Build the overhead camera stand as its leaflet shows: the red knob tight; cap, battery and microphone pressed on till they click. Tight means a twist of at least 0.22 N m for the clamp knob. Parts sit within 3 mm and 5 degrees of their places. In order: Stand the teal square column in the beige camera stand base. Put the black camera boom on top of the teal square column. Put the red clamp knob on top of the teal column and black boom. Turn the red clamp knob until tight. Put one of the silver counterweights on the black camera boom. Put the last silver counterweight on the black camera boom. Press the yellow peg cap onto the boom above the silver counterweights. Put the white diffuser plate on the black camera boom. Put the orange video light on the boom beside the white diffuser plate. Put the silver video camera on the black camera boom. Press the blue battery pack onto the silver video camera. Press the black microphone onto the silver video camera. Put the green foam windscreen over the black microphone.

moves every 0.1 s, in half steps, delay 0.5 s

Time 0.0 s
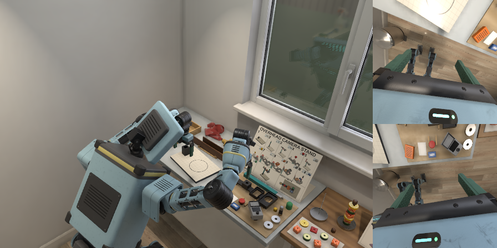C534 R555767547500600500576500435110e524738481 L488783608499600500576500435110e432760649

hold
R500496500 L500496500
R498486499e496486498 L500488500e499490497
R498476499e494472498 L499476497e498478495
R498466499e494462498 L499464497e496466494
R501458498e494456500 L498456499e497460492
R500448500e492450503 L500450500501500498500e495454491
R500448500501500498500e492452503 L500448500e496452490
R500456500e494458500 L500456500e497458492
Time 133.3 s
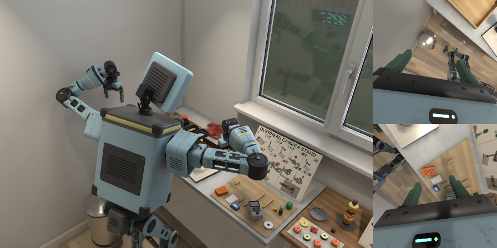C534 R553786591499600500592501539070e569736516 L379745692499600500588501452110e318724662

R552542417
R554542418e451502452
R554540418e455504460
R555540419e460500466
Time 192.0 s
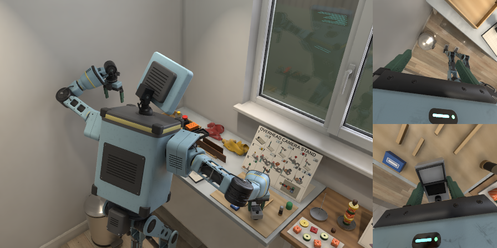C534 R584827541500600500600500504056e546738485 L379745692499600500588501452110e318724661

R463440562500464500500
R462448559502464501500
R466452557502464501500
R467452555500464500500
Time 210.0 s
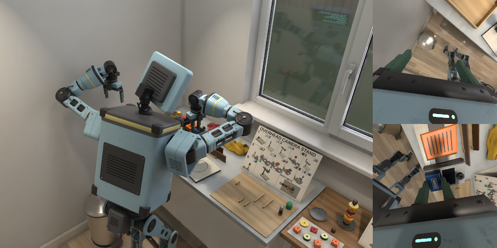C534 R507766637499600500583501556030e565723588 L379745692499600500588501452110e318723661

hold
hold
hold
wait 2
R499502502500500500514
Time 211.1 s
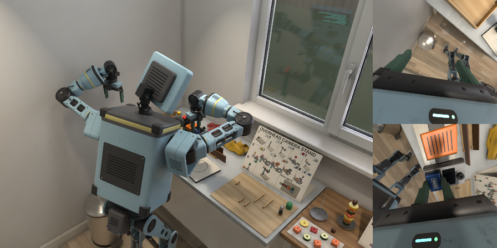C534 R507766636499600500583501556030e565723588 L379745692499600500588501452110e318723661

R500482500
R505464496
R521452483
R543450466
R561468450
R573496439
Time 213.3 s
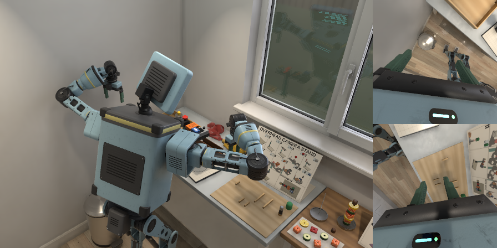C534 R560777592499600500583501556043e570734517 L379745692499600500588501452110e318723661

R572542440498498499500
R572544440
R572544440
R572544440
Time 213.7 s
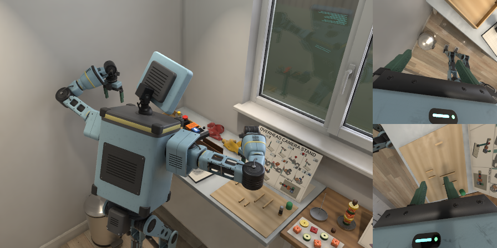C534 R579788577499600500583501556043e562735501 L379745692499600500588501452110e318723661

R570546441
R568546443e500506500
R566548446e508508510
R563550451e513508516
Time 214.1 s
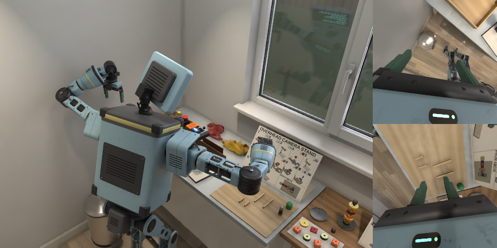C534 R595798564498600500582501557043e558735497 L379745692499600500588501452110e318723661

R549550461
R535544473
R517536485
R505524496
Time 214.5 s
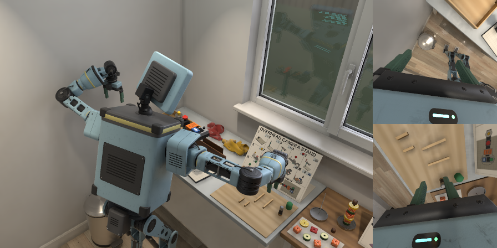C534 R610808551499600500583501556043e559736498 L379745692499600500588501452110e318724661

R500514500
hold
hold
hold
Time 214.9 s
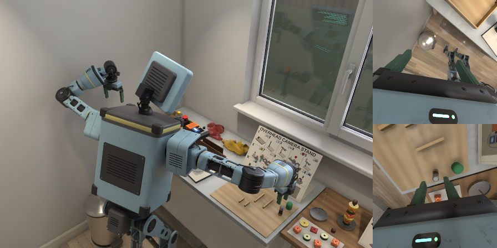C534 R620819543499600500583501556043e562737502 L379745692499600500588501452110e318723661

R500510500
R500520500
R500530500499502497500
R501536498
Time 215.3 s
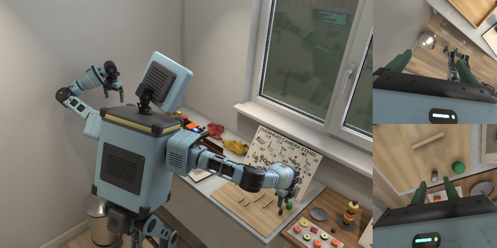C534 R620821543499600500583500556043e562737502 L379745692499600500588501452110e318723661

R499536497
R499530497
R500520500
R500512500
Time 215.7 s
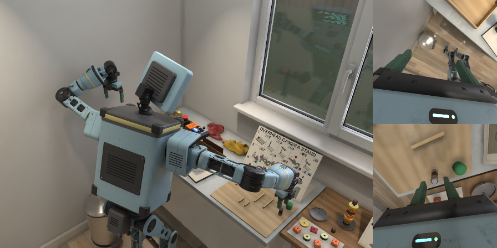C534 R620825543500600500583500556043e563737504 L379745692499600500588501452110e318723661

R500506500
hold
hold
R500500500500500500460
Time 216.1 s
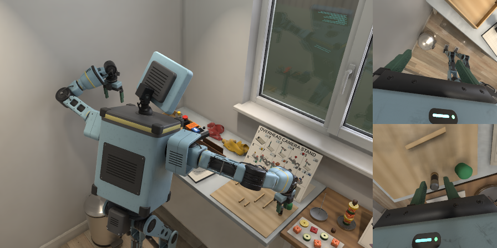C534 R620831543501600500583500555043e564738506 L379745692499600500588501452110e318723661

R500500500500500500460
R500500500500500500466
hold
hold
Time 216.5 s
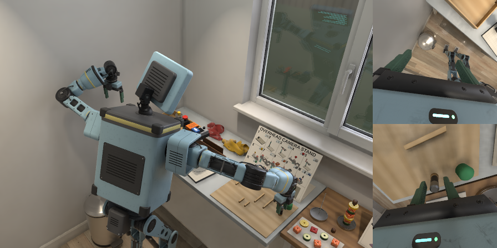C534 R620833543501600500583500555043e565738507 L379745692499600500588501452110e318723661

hold
R500482500
R499462502500502500500
R494438505500506500500
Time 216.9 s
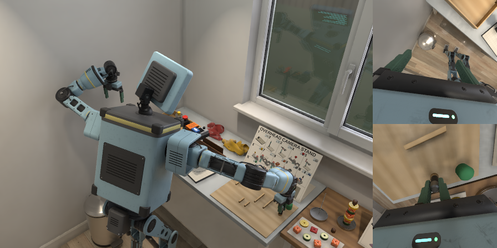C534 R620833543501600500583500555019e565738507 L379745692499600500588501452110e318723661

R487422513500510500500
R475416526500514500500e478496468
R459420542500518500500
R449430553502520501500
R442440560501522503500
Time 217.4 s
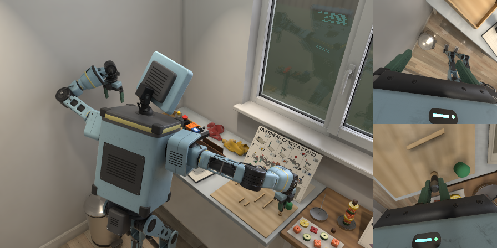C534 R620825543501600500584499554019e563737503 L379745692499600500588501452110e318723661

R439448565499524502500
R434456569499526502500
R433460570502528501500
R434460569502528501500
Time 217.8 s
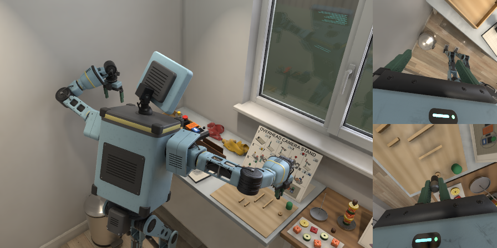C534 R611807551501600500591499543019e559736497 L379745692499600500588501452110e318723661

R434462569502528501500
R434462569502530501500
R433460570501530503500
R433460570501530503500
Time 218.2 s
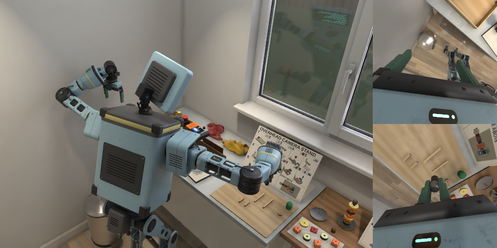C534 R597796566501600500597499524019e560735499 L379745692499600500588501452110e318723661

R433462570500530500500
R432462567500530500500
R432460567502532501500
R434460569502532501500e527492577
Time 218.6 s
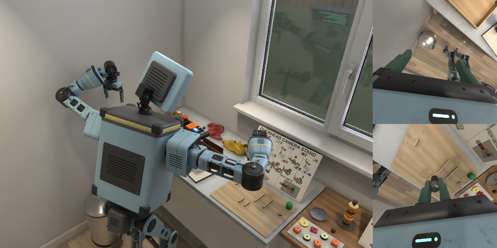C534 R582788581500600500600500502019e565735506 L379745692499600500588501452110e318723661

R433462570502530501500e523484586
R434462569502530501500
R434462569502528501500
R434460569502528501500
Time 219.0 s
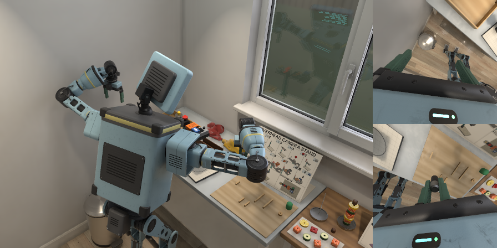C534 R567779596500600500598500478019e571735520 L379745692499600500588501452110e318723661

R433460570500528500500
R433460570500526500500e495468596
R432462567502524501500
R432462567502522501500
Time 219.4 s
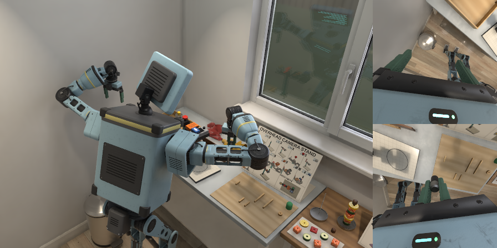C534 R553770612500600501590500457019e576732540 L379745692499600500588501452110e318723661

R435466567502520501500
R439466565502518501500
R446474555500514500500
R455484544500510500500e473478554
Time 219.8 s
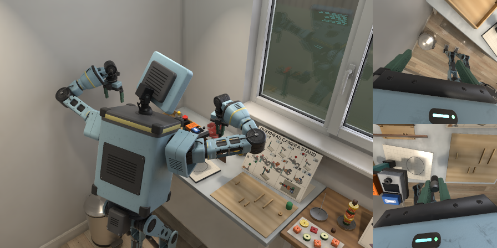C534 R540762625500600501581500442019e575727557 L379745692499600500588501452110e318723661

R471498528
R485508514502502501500
R495508507
hold
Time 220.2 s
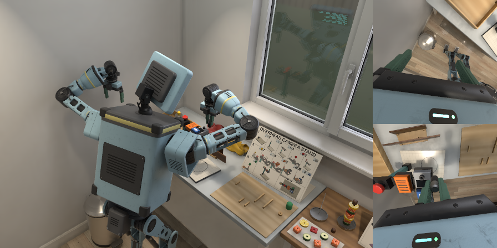C534 R524754641500600500571501430019e568720581 L379745692499600500588501452110e318723661

hold
hold
hold
R498502499497500501500
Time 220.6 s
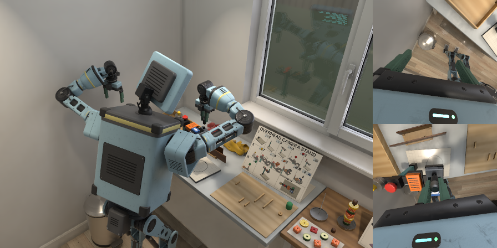C534 R520755645499600501569501428019e566719586 L379745692499600500588501452110e318723661

R497504498496500502500
R498508499
R500510500
R500510500
R500510500
R500512500
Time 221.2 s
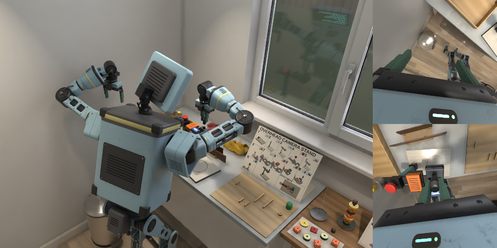C534 R520755645499600500569501428019e565719586 L379745692499600500588501452110e318723661

R500510500
R500506500
R500506500
R500506500
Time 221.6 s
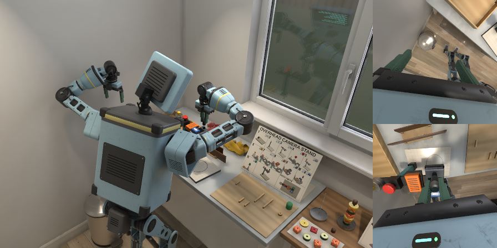C534 R519757645498600499569501428019e566720586 L379745692499600500588501452110e318723661

R500506500
R500504500
R500504500
R500506500
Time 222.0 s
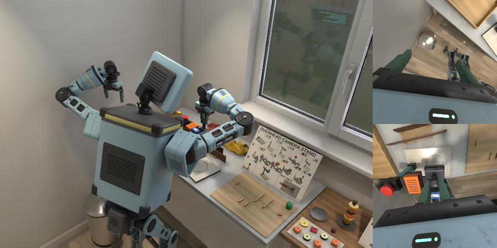C534 R520759645498600499569501428019e566721586 L379745692499600500588501452110e318723661

R500506500
R500506500
R500508500
R500508500
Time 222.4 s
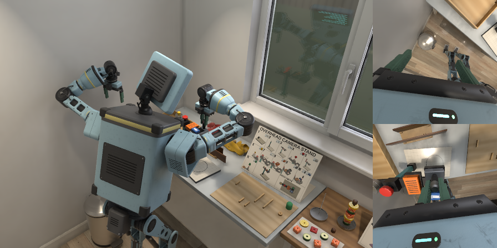C534 R519760645498600499569501428019e566722586 L379745692499600500588501452110e318723661

R500510500
R500512500
R500514500
R502500501
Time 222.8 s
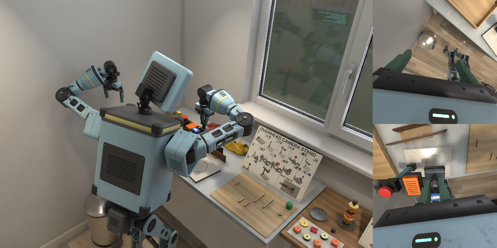C534 R520761645498600499569501428019e566722586 L379745692499600500588501452110e318723661

R499500502
hold
hold
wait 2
R500502500500500500515
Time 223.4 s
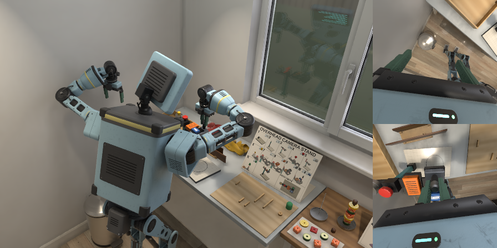C534 R520761645498600499569501428019e566722586 L379745692499600500588501452110e318723661

R500502500500500500513
hold
hold
hold
hold
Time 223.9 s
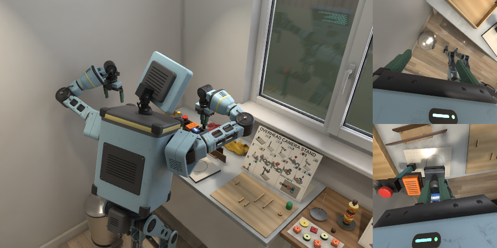C534 R520761645498600499569501428026e566722586 L379745692499600500588501452110e318723661

R500482500
R501462498
R509438494e494456491
R520426485e496442478
R543438466e509452451
R564466449498500499523e521476427
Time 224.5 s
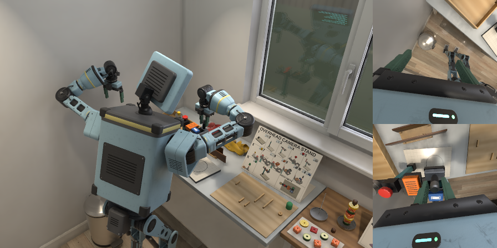C534 R520760645498600499569501428032e566722586 L379745692499600500588501452110e318723661

R578494439e528502420
R579520438e533526413
R578534439
R576538443
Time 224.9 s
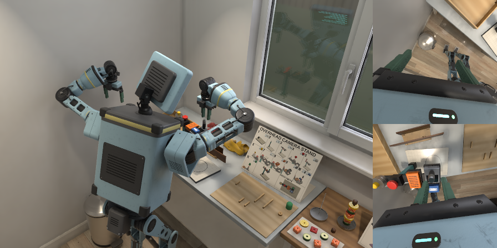C534 R524746641498600499569501428032e566712580 L379745692499600500588501453110e318723661

R573546443
R572548445
R572550445
R570552444
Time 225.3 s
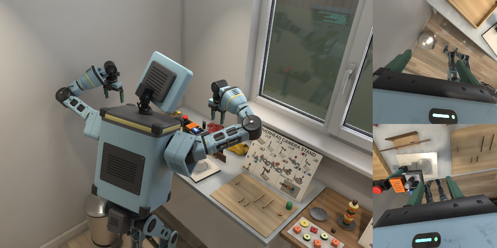C534 R542748628499600499569500428055e573716561 L379745692499600500588501452110e318723661

R570554444
R570552444
R571552447
R571552446
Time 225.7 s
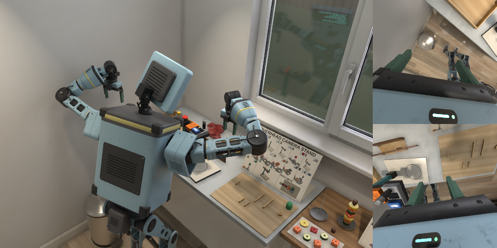C534 R558759615499600499569500428055e575725544 L379745692499600500588501452110e318723661

R569554445
R570554444
R570552444
R572552445501500498500
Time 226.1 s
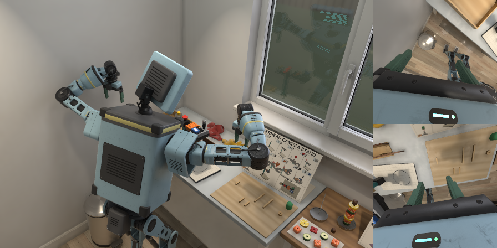C534 R573771603499600499569500428055e573731528 L379745692499600500588501452110e318723661

R571552446
R569552445
R569552445
R570552444
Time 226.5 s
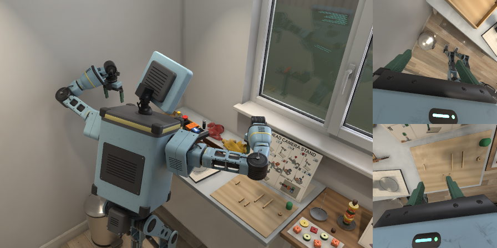C534 R589783590499600499569500428055e570735517 L379745692499600500588501452110e318723661

R570552444
R569554445499498497500
R568554447
R568556447
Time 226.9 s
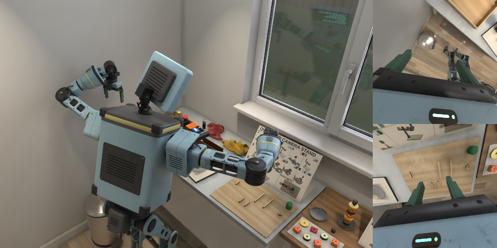C534 R604794578499600500569501428055e568736512 L379745692499600500588501452110e318723661

R566556450
R559556456
R546554464
R534548475
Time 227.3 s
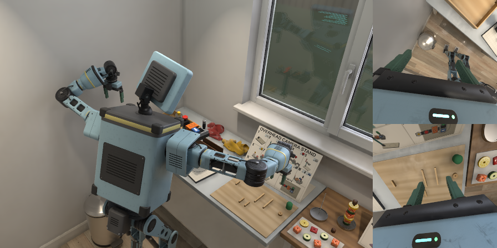C534 R620806566500600500570500428055e568737512 L379745692499600500588501452110e318723661

R518538488e512504528
R507528497e506500516
R502512501
hold
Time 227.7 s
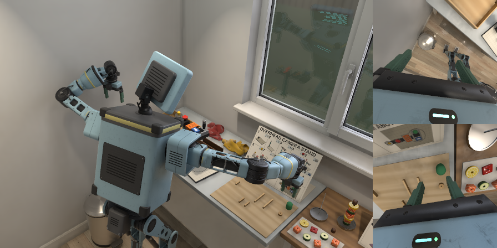C534 R633819556500600500569500428055e570739518 L379745692499600500588501452110e318723661

hold
hold
hold
hold
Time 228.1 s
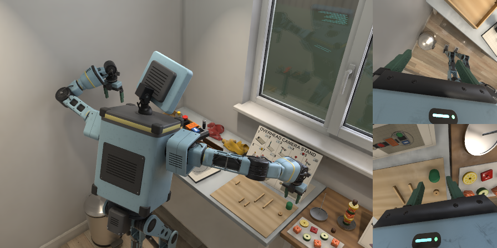C534 R635825554500600500569500428055e572740522 L379745692499600499588501452110e318724661

hold
R501500503
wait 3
R499512497499502502500
R499524497
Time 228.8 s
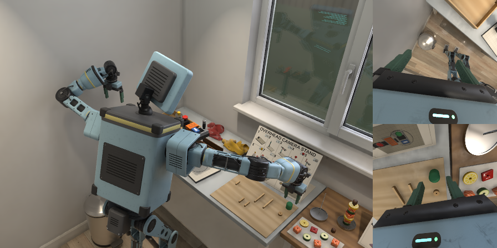C534 R635825554501600500569500428055e572740522 L379745692499600500588501452110e318723661

R498536499500502500500
R497544498500502500500
R498540499
R498532499
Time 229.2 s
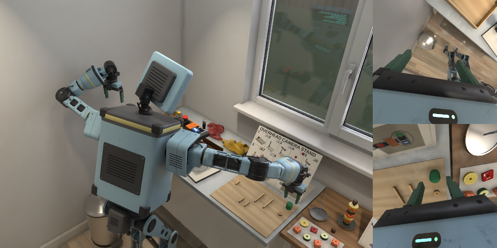C534 R635825554500600500569500428055e572740522 L379745692499600500588501452110e318723661

R498524499
R500516500
hold
hold
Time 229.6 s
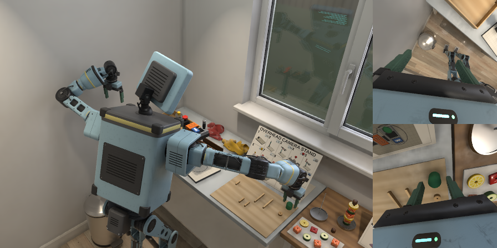C534 R635835554500600500568500427055e573743527 L379745692499600500588501452110e318723661

R500500500500500500460
R500500500500500500460
R500500500500500500460
R500500500500500500466
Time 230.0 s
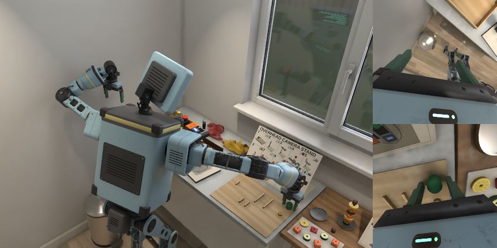C534 R635838554500600500568500427055e573745529 L379745692499600500588501452110e318723661

hold
hold
hold
hold
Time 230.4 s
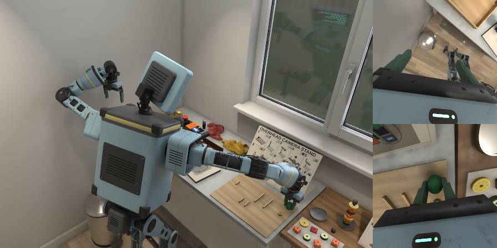C534 R635838554500600500568500427033e573745529 L379745692499600500588501452110e318723661

R499500497
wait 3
R500484500
R498464503
R487442513
R470430523
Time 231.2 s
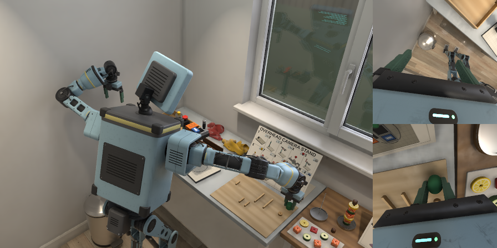C534 R635838554500600500568500427032e573745528 L379745692499600500588501452110e318723661

R455426534
R445430545
R439434550
R436438551
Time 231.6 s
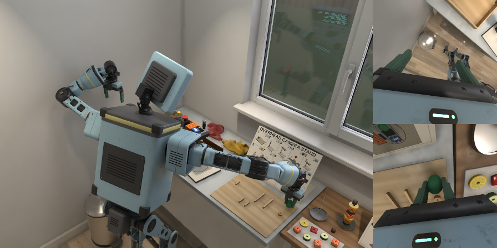C534 R633831555500600500568500427032e572742524 L379745692499600500588501452110e318723661

R435442552
R434444554502500501500
R434446554
R434444554
